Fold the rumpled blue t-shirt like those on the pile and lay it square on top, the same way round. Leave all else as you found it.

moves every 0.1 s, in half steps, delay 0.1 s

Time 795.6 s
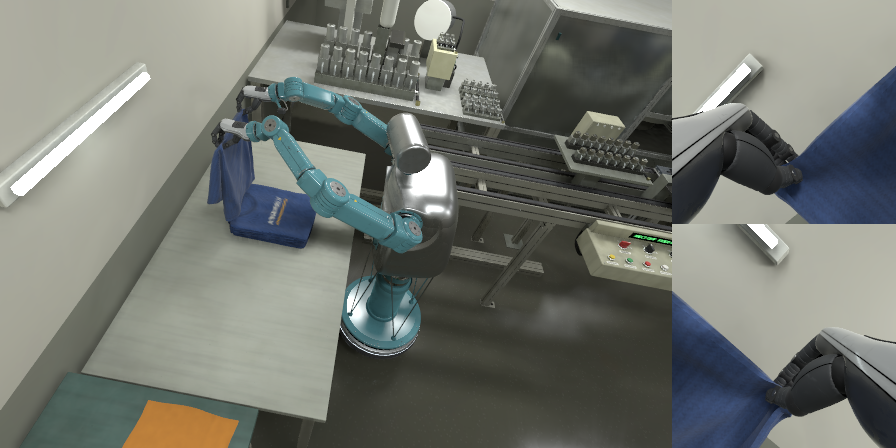C547 R433692561447585505416447509000t517538624i517553625m504548626e536696590 L426692507448585509583553485002t515466625i522449626m504447626e517687447

hold
hold
hold
hold
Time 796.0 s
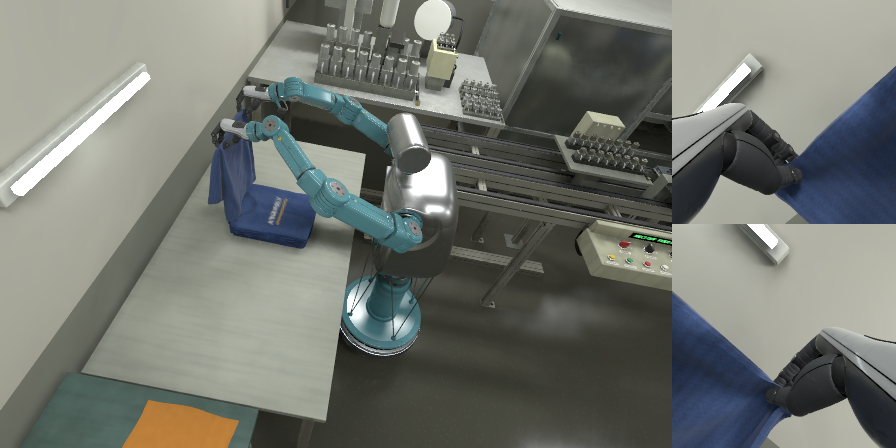C547 R433692561447585505416447509000t517538624i517553625m504548626e536696590 L426692507448585509583553485002t515466625i522449626m504447626e517687447

hold
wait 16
R490502503 L490502503
R481504507501500497500 L479504508499500498500
R475510508500500496500 L473510509500500496500
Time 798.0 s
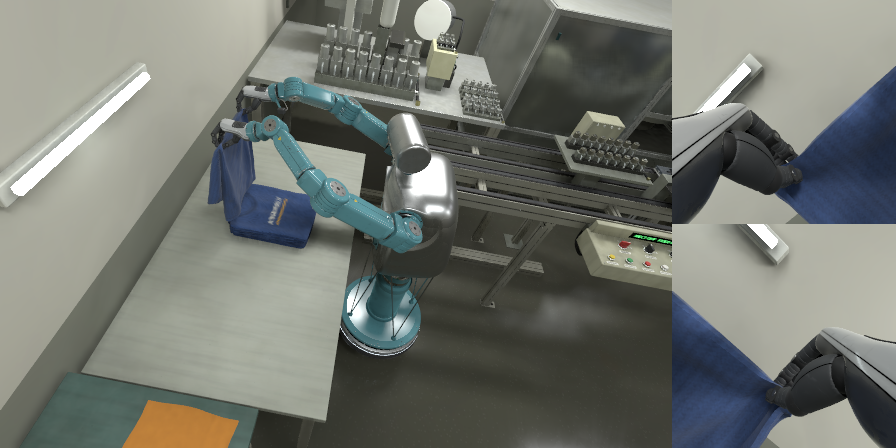C547 R432692561448585505415447509000t517538624i517553625m504548626e535696588 L424692508448585509584553485002t515466625i522449626m504447626e517688450

R473512509500500496500 L473514509500500496500
R479514508500500496500 L479516508500500496500
R487516505500500496500 L485516506500500496500
R497520502499500494500 L495520503499500494500
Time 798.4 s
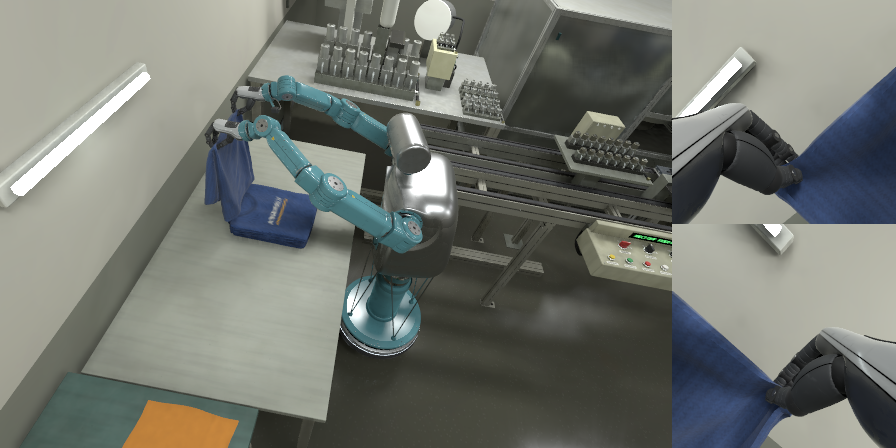C547 R427695563451587505413451509000t517538624i517553625m504548626e534696582 L419695510452587509586549484002t515466625i522449626m504447626e516691458

R502524499499500491500 L503524501498500492500
R508524498499500491500 L509526499497500490500
R513524499499500491500 L512524497497500490500t504468486
R518520499499500491500 L517518497499500491500
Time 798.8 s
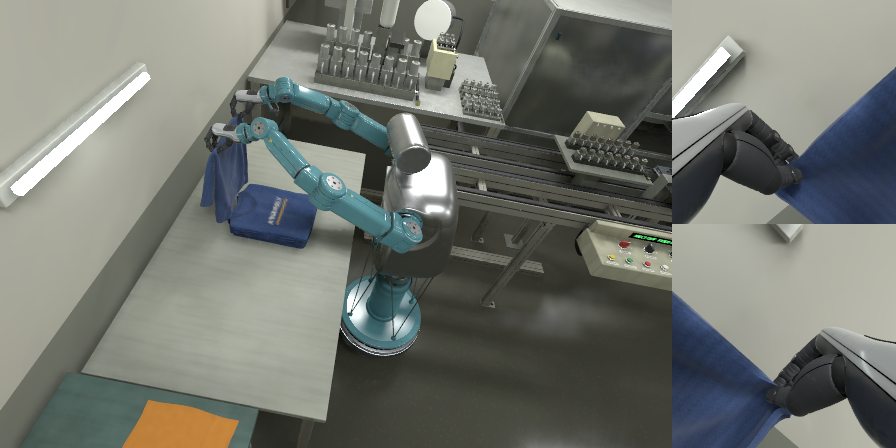C547 R428700563456590504411456509000t517538624i517553625m504548626e533698583 L420700510457590507589544484002t515466625i522449626m504447626e515692457

R521514497498500489500 L521514497499500491500
R526510496498500489500 L526510494498500489500
R528508497499500491500 L530508496498502489500
R528510497499500491500 L528508497498500489500
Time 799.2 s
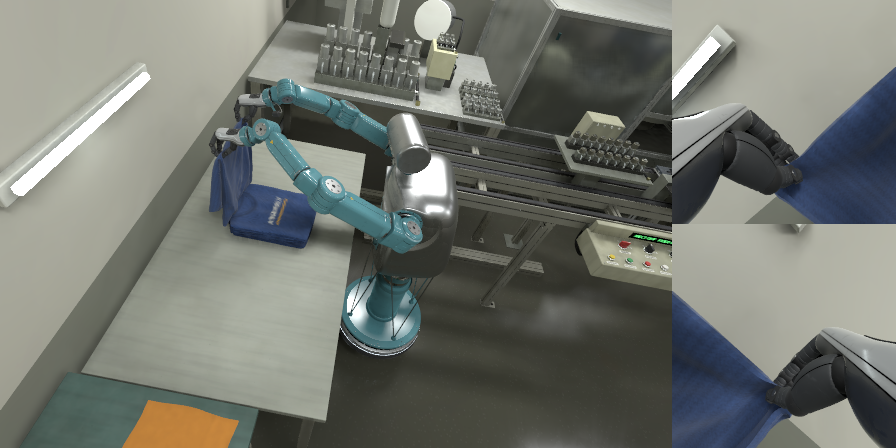C547 R433703562463593504408463509000t517538624i517553625m504548626e534699587 L425703509463593507591537483002t515466625i522449626m504448626e515692453

R527510495498500489500 L527510495498500489500
R526512496500500488500 L525512495498500489500
R524514497500500488500 L523514496498500489500e505490488
R521514497498500489500 L522514498497500490500e506492490
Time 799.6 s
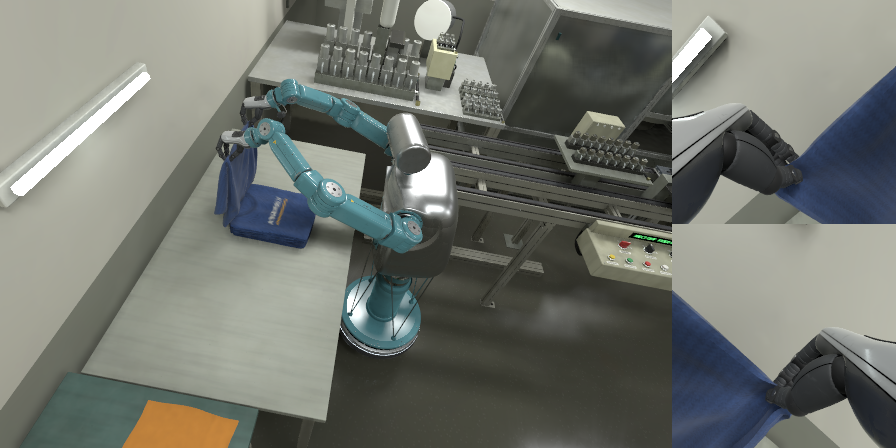C547 R439706561469595503405469509000t517538624i517553625m504548626e535699590 L431706508470595506594530483002t515466625i522449626m504448626e516691449

R519514496499500491500 L520512498498500492500
R513512499500500493500 L513512499499500494500
R509508499500500496500 L508510498500500496500
R504504500498500497500 L506506499500500496500
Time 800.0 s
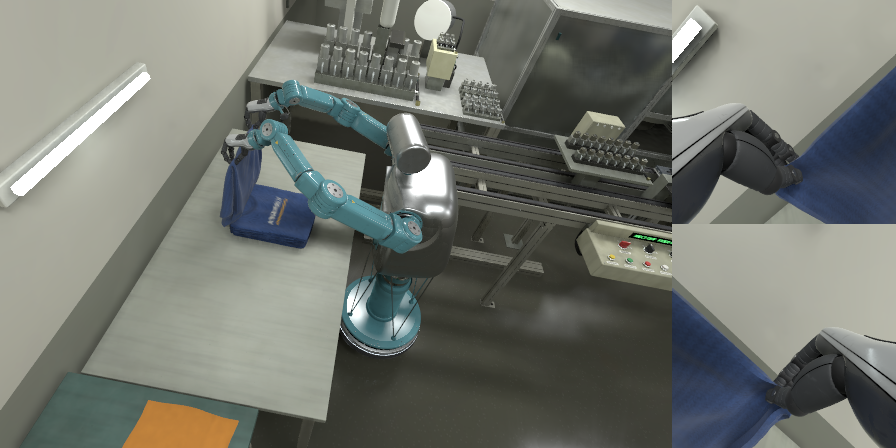C547 R443709561475597503404475509000t517538624i517553625m504548626e535700591 L435709508475597504595526482002t515466625i522450626m504448626e516690448

hold
hold
hold
hold
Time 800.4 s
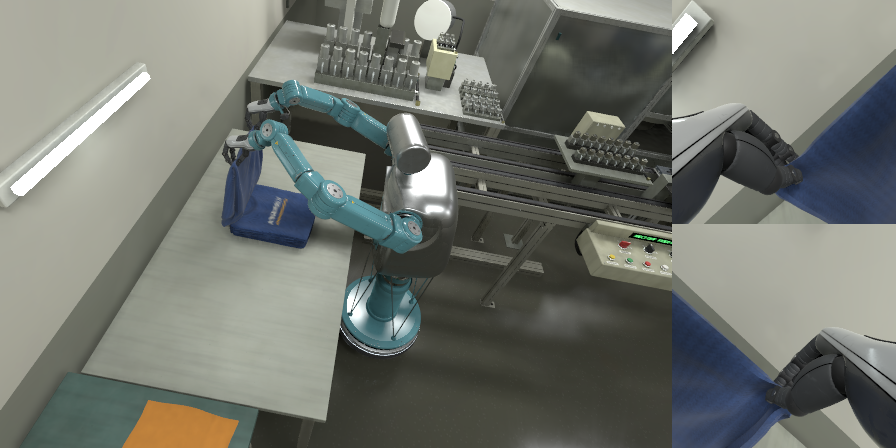C547 R443709560476597502403476509000t517538624i517553625m504548626e535700591 L435709507476597504595524482002t515466625i522450626m504448626e516690448

hold
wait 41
R497508502501500497500e501496497 L493506500499500498500
R490516503 L487514501500500496500
R486522504500500496500 L486524504500500496500
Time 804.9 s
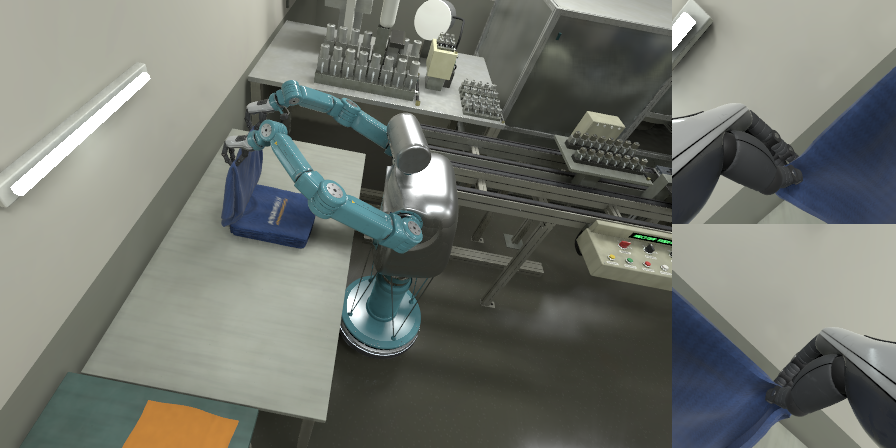C547 R442710561477597502403477509000t517538624i517553625m504548626e535699590 L434710508478597504596523482002t515466625i522450626m504448626e515691449

R488528503499500494500 L488528503499500494500
R495530499499500494500 L495530499499500494500
R502530499499500494500 L502530499499500494500
R511528498500500493500 L511528498500500496500
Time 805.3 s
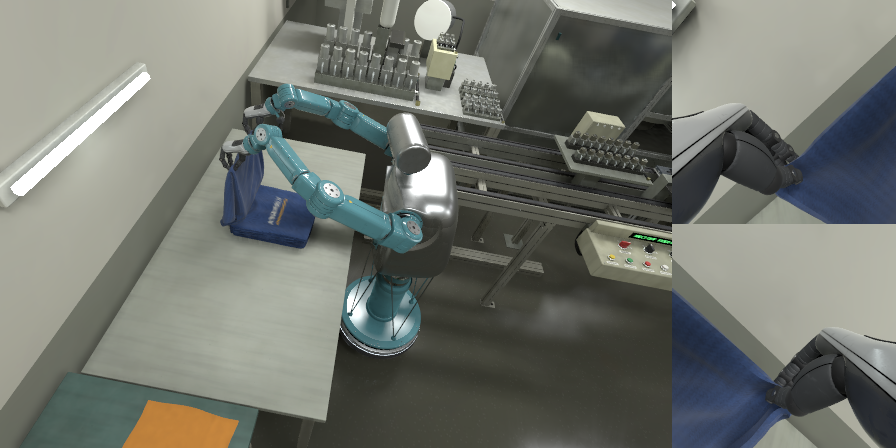C547 R441717561482598502402481509000t518538624i517553625m504548626e534702589 L433717508482598504597518482002t515466625i522450626m504448626e514694451

R515528498 L517528497500500496500
R520526498500500496500 L519526496500500496500
R522524498 L521524497
R521522497 L521522497498500497500
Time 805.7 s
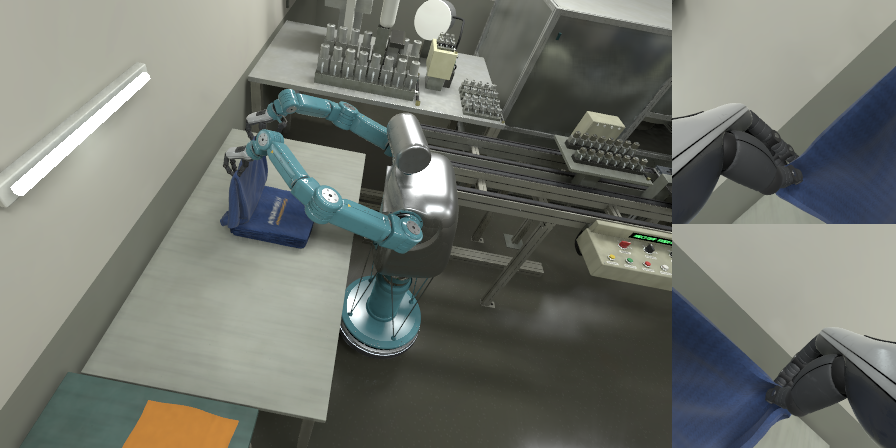C547 R445723560485599502402484509000t518538624i517553625m504548626e534705594 L437722507484599503597516482002t515466625i522450626m504448626e513696446

R520518498501500497500 L521518497
R518512499 L517512497
R513508499499500498500 L512508497
L508504498
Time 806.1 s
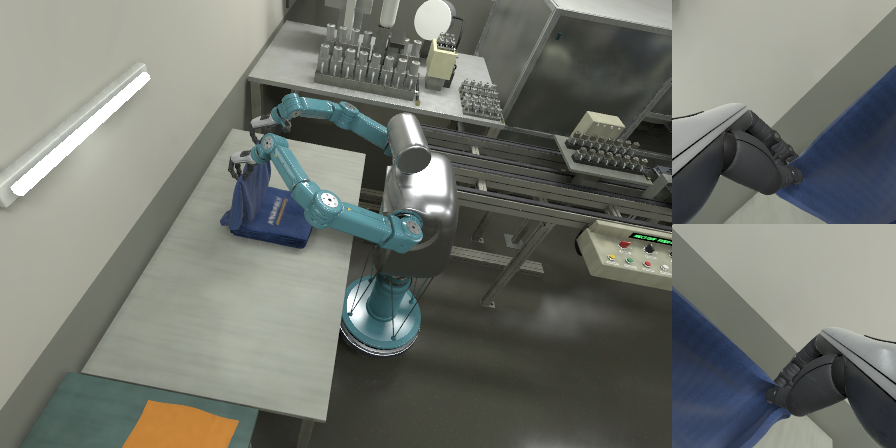C547 R449725560485599502402485509000t518538624i517553625m504548626e535707597 L440725507485599502597515482002t515466625i522450626m504448626e513696442

R503502501
hold
hold
hold
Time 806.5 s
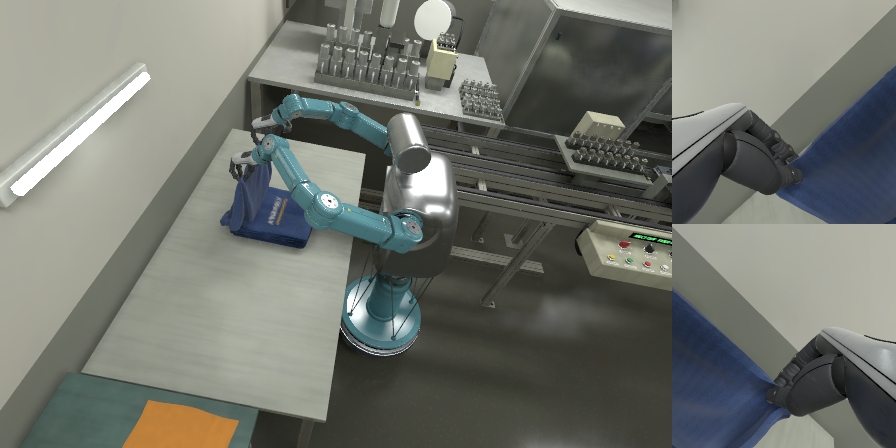C547 R449726560486599501401486509000t518538624i517553625m504548626e536707597 L441726506486599502597515482002t515466625i522450626m504448626e513696442

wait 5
R506504499 L507504500501500497500
R514510496 L515510498
R521516497501500497500e508502518 L523516496e501496478
R526518494 L526520494e505496474
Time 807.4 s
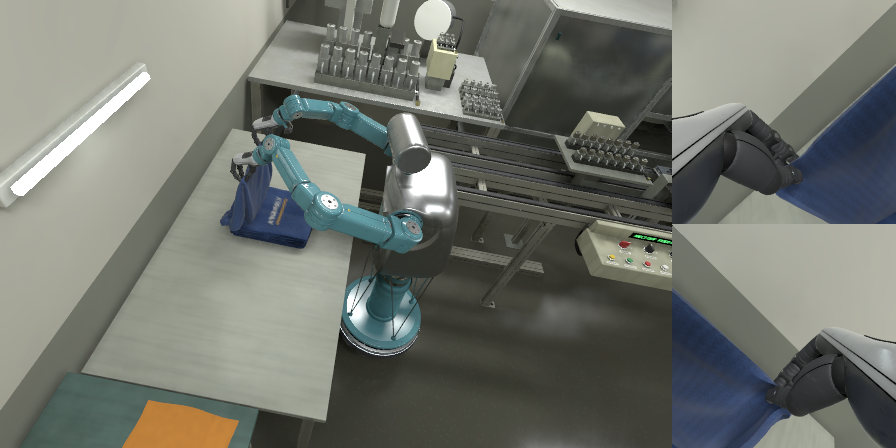C547 R451727559486599501401486509000t518538624i517553625m504548626e536708600 L443727506487599503597514482002t515466625i522450626m504448626e514696439

R527520495 L527520495499502498500
R527522495499500498500 L527520495
R527522495 L527522495
R529520494 L529522494501500497500
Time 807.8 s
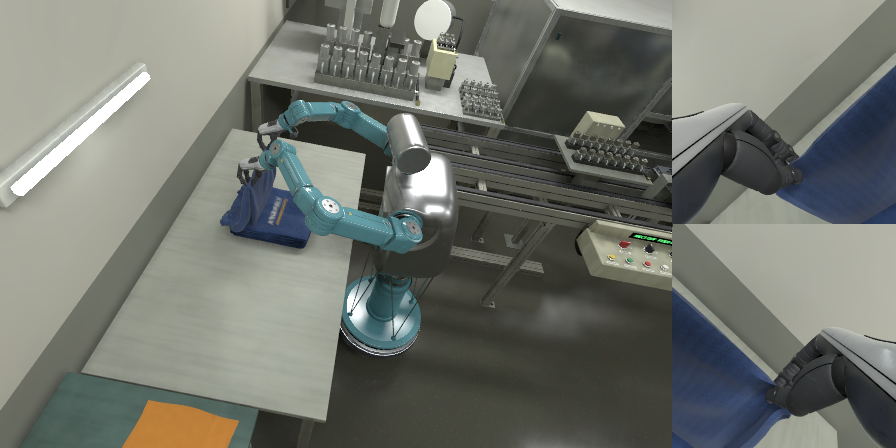C547 R457732558487599501401487509000t518538624i517553625m504548626e538710604 L449731505487599503597513481002t515466625i522450626m504448626e514697434

R527522495501500497500 L529522494
R527522495 L527522495
R527522495499500498500 L526522496499500498500
R527522495 L527522495
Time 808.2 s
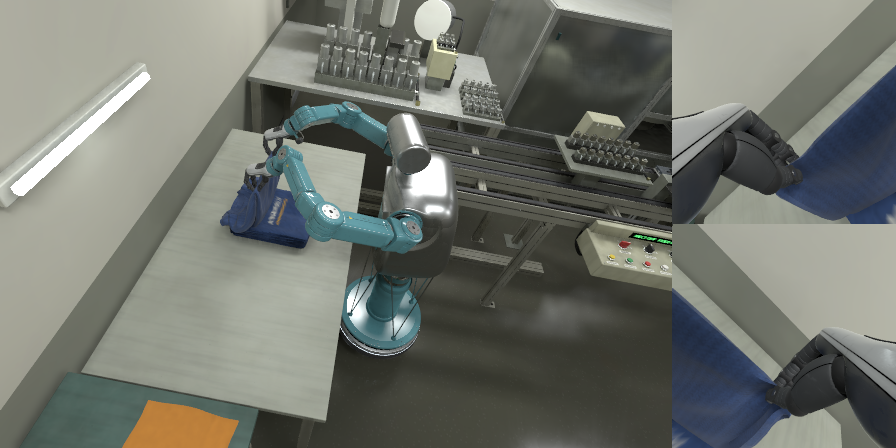C547 R463736557488599502401488509000t518538624i517553624m504548626e540712608 L455736504488599503597512481002t515466625i522450626m504448626e515698430

R526522496499500498500 L527522495498500497500
R526522496501500497500 L527522495
R527524495e510500513 L526522496
R527524495e511502514 L526524494
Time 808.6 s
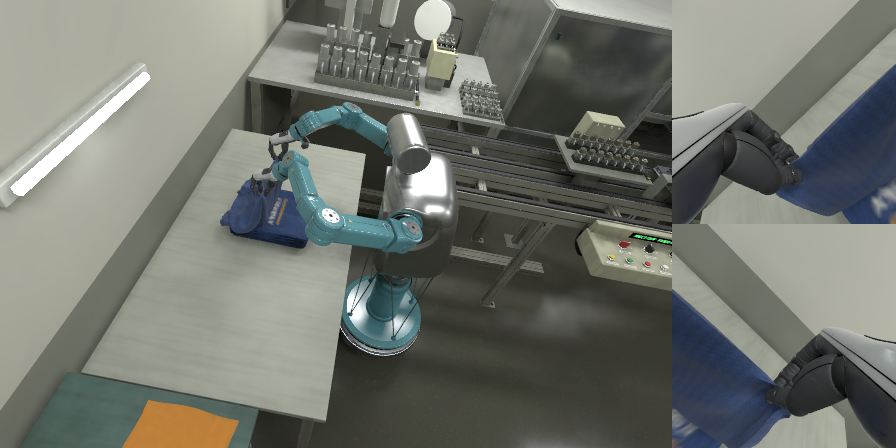C547 R468741556489599501401488509000t518538624i517553624m504548626e542714611 L460741503489599502598511481002t515466625i522450626m504448626e515699428

R527522495499500498500e506510510 L527524495501500497500
R526526496e507512512 L526524496
R524524497e506510510 L524524497
R525522495499500498500 L526524496
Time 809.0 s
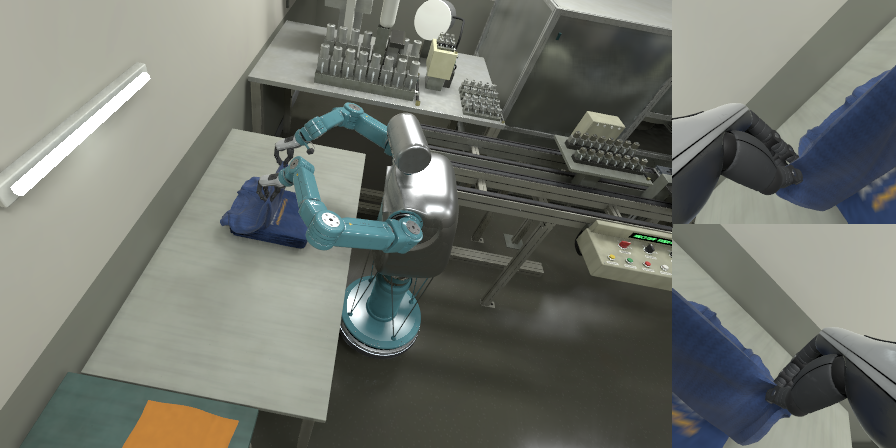C547 R474746555489599501401489510000t518538624i517553624m504548626e544716613 L466746502490599502598510481002t515466625i522450626m504448626e515701425

R525524495 L525526495499500498500e502502492
R523526496501500497500 L525524495
R524526497501500497500 L526524496
R523526496 L523528496499500498500
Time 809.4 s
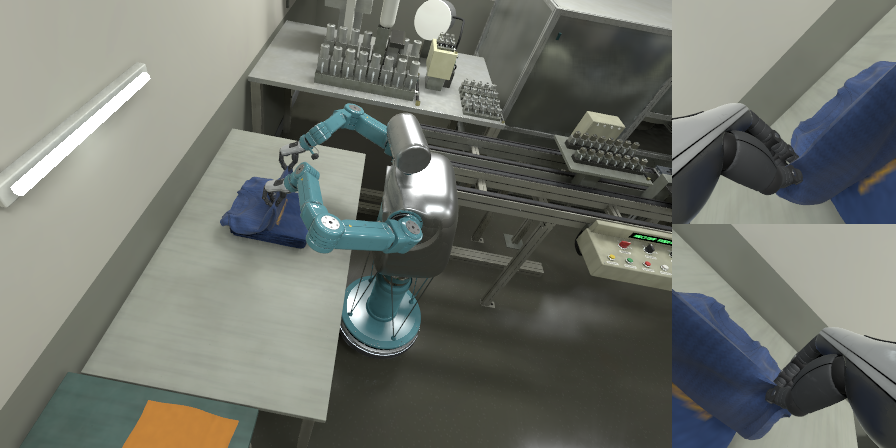C547 R479752554490600501401490510000t518538624i517553624m504548626e545718615 L471751501490600502598510481002t515466625i522450626m504448626e516702423

R523528496 L521528497
R523528496499500498500 L523528496501500497500
R524526497 L523526496
R523528496501500497500 L523526496499500498500
